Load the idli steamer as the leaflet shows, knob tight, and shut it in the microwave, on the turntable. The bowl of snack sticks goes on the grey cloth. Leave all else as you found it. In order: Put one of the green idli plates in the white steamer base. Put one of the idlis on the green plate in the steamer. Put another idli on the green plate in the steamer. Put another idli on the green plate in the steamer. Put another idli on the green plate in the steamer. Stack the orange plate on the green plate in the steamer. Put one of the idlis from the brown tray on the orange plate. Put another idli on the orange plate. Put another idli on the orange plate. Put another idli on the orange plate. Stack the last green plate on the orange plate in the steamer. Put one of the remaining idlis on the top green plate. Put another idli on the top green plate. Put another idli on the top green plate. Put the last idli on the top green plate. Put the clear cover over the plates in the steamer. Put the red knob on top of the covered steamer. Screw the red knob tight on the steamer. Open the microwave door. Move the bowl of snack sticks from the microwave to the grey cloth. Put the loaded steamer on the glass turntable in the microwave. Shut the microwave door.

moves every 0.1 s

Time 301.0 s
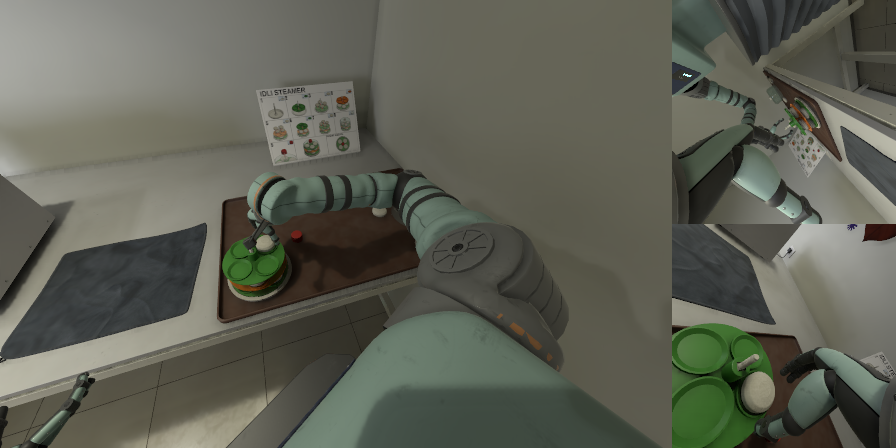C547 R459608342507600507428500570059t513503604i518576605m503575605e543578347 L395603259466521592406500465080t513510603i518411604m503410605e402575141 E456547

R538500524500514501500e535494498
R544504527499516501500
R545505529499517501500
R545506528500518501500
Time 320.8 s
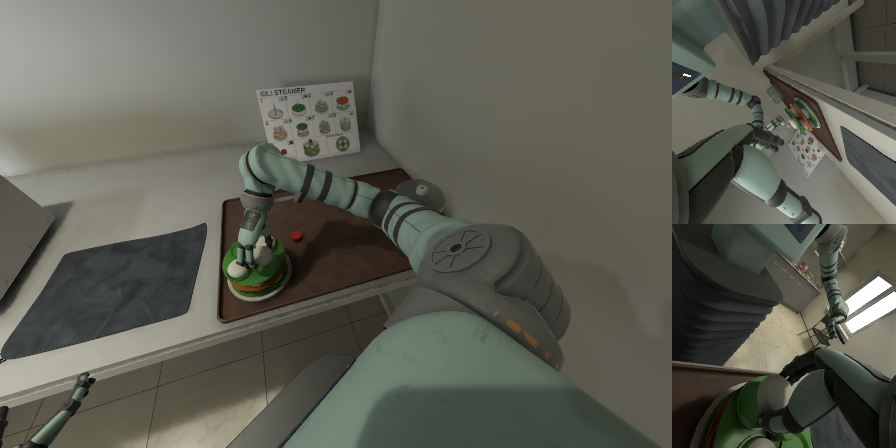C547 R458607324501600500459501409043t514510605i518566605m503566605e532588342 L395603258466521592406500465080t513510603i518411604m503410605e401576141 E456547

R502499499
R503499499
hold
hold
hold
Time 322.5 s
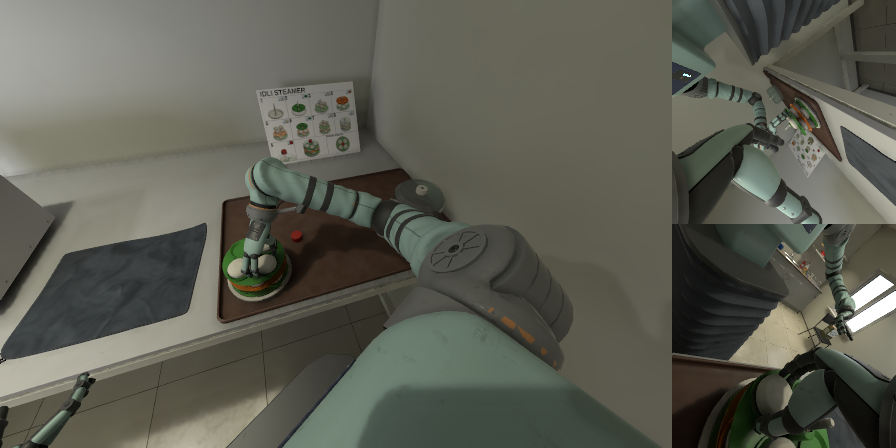C547 R458615324501600500459501409056t514504605i518573605m503573605e533593339 L395603258466521592406500465080t513510603i518411604m503410605e401576141 E456547

hold
hold
hold
R501490499
R501481499
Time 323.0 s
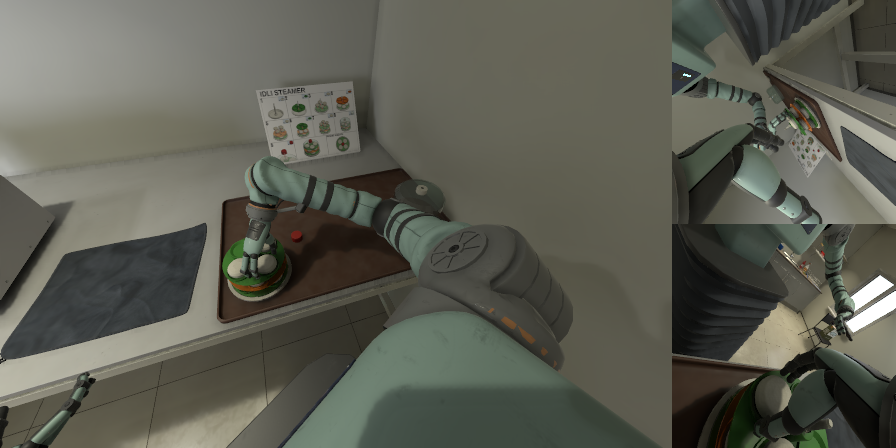C547 R458613324501600500459500409060t513503605i518576605m503576605e533592340 L395603258466521592406500465080t513510603i518411604m503410605e401576141 E456547

R502477499500502500500
R502474498500505501500e501490506
R503469499500508501500e502488507
R504465499500509501500
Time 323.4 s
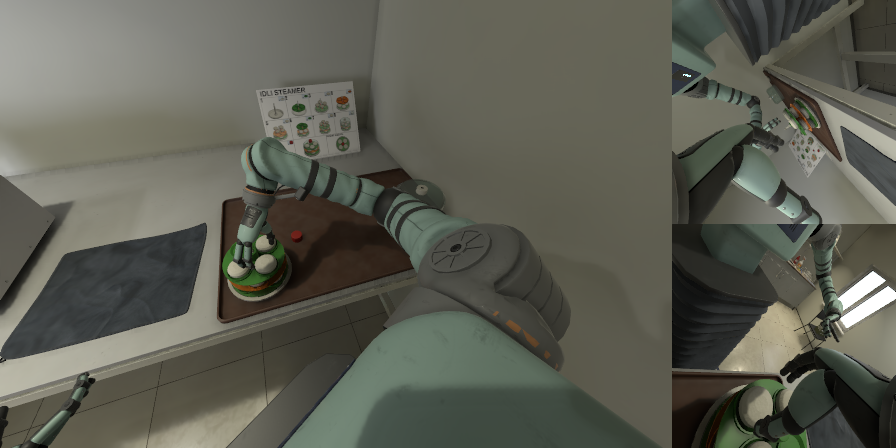C547 R459604323500600501454501411060t513503605i518576605m503576605e534586343 L395603258466521592406500465080t513510603i518411604m503410605e401576141 E456547

R510469503500511501500
R517476507500513501500t500497500i499503500m500504500
R528486510500514501500t500496500i499504500
R537494513501516501500i500503500e545499496
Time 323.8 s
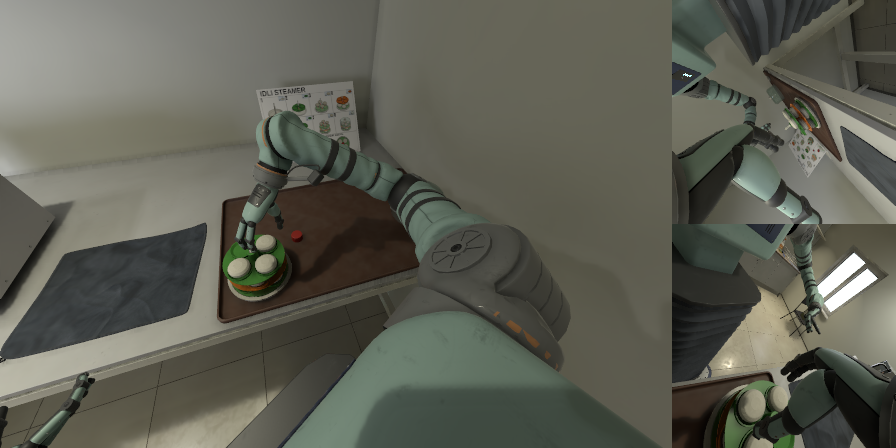C547 R466591326498600502436500423065t513501605i518578605m503578605e544580346 L395603258466521592406500465080t513510603i518411604m503410605e402575141 E456547

R542500515501517501500e551502490
R544503517500518501500e554502485
R545503517501518501500
R544503516501518500500
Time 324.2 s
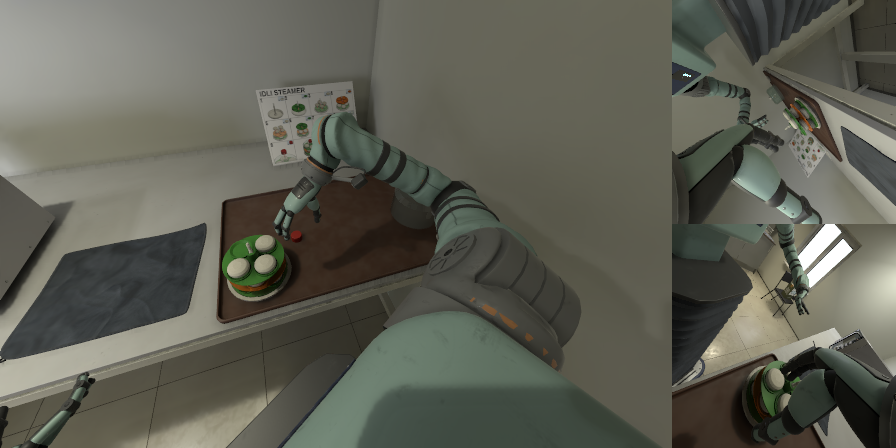C547 R482592332497600503420499440068t513499605i518579605m503579605e568580339 L395603258466521592406500465080t513510603i518411604m503410605e401576141 E456547

R544503514501518500500e549499473
R544503513502518500500e544502469
R544504515502518499500e540503467
R544505516501518499500e534506465
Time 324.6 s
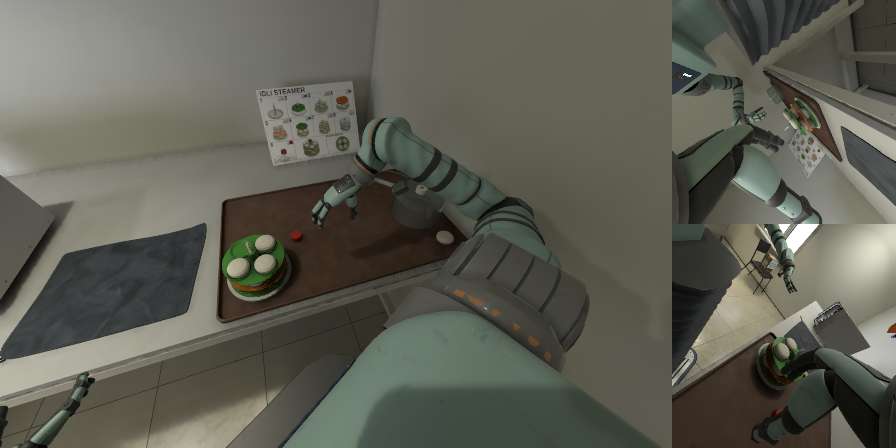C547 R503594340497600507405499468068t513499605i518579605m503579605e588581326 L395603259466521592406500465080t513510603i518411604m503410605e401575141 E456547

R543507515501518499500e529510464
R543509515502518499500e524512463
R544511513502518499500e521514460
R544512510502518499500e517514459
